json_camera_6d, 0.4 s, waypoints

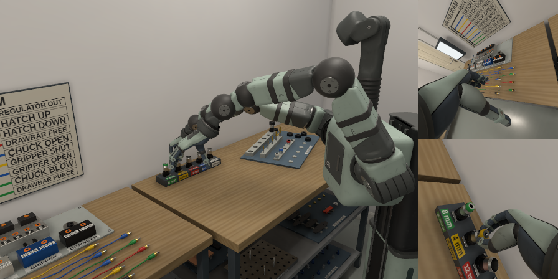R -144 86 1584, 3 94 35, -91 -12 40, 13, tips 13 24 104, 21 50 105, 5 50 104, -8 37 47. L -53 76 1015, 3 94 35, 100 -3 -1, 81, tips 13 10 103, 18 -89 104, 3 -89 105, -11 -90 102. Base. Camera 1579, -3 -94 -35
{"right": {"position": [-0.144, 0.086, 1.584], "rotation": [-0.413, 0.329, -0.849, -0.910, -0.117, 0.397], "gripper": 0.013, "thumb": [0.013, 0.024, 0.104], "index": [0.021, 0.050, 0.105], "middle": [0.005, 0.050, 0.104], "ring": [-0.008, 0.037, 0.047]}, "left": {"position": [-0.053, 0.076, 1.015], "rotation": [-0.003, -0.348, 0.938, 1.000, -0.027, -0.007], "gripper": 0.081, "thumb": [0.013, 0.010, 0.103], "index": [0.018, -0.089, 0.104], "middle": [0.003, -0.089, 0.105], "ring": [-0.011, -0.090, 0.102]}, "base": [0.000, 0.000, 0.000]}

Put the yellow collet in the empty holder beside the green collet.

{"right": {"position": [-0.144, 0.088, 1.584], "rotation": [-0.414, 0.329, -0.849, -0.910, -0.113, 0.399], "gripper": 0.013, "thumb": [0.013, 0.023, 0.104], "index": [0.021, 0.051, 0.105], "middle": [0.005, 0.051, 0.104], "ring": [-0.008, 0.037, 0.047]}, "left": {"position": [-0.054, 0.077, 1.016], "rotation": [-0.003, -0.348, 0.938, 1.000, -0.026, -0.006], "gripper": 0.081, "thumb": [0.013, 0.010, 0.103], "index": [0.018, -0.089, 0.104], "middle": [0.003, -0.089, 0.105], "ring": [-0.011, -0.090, 0.102]}, "base": [0.000, 0.000, 0.000]}
